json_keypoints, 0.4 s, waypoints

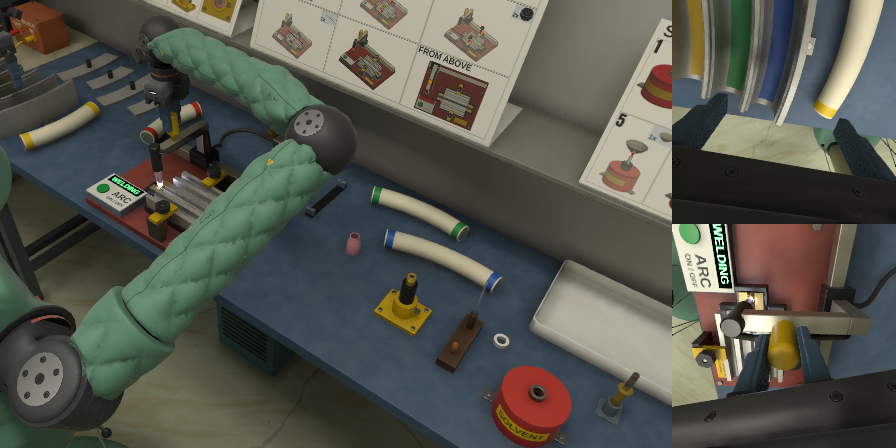R 622 145 203, 0 0 -100, 95 31 0, 28. L 507 652 167, 0 0 -100, 0 -100 0, 110. Camera -112 -808 992, 62 40 -68, 60 -79 8
{"right": {"points": [622.1, 144.8, 323.3, 599.4, 137.4, 203.3, 644.6, 152.2, 203.2]}, "left": {"points": [507.3, 651.8, 286.6, 507.0, 586.6, 166.7, 507.0, 716.6, 166.5]}}

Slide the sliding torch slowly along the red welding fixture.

{"right": {"points": [622.3, 142.6, 323.3, 602.9, 136.0, 203.2, 642.5, 148.9, 203.3]}, "left": {"points": [507.4, 651.6, 286.4, 508.1, 586.5, 166.4, 506.2, 716.5, 166.4]}}
